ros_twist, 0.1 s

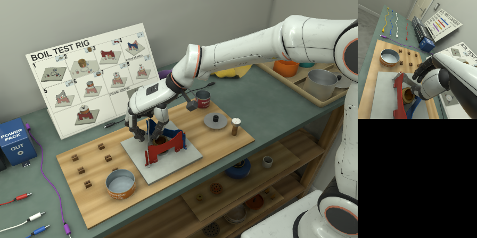R 558 271 950, 4 5 -100, 48 88 6, 20, tips 21 45 177, 33 86 178, 9 86 177, -14 56 89, -31 56 82. Base. Camera -64 503 1629, 64 -35 -68, -49 -87 0

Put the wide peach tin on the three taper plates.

twist: {linear: {x: -0.035, y: 0.037, z: 0.125}, angular: {x: -0.08, y: -0.01, z: 0.17}}
gripper: {position: 0.018}
thumb: {thumb_x: 0.000, thumb_y: 0.000, thumb_z: 0.000}
index: {index_x: 0.000, index_y: 0.000, index_z: 0.000}
middle: {middle_x: 0.000, middle_y: 0.000, middle_z: 0.000}
ring: {ring_x: 0.006, ring_y: -0.004, ring_z: 0.012}
little: {little_x: 0.003, little_y: 0.011, little_z: 0.009}
cmd_vel: {linear: {x: 0.000, y: 0.000}, angular: {z: 0.00}}
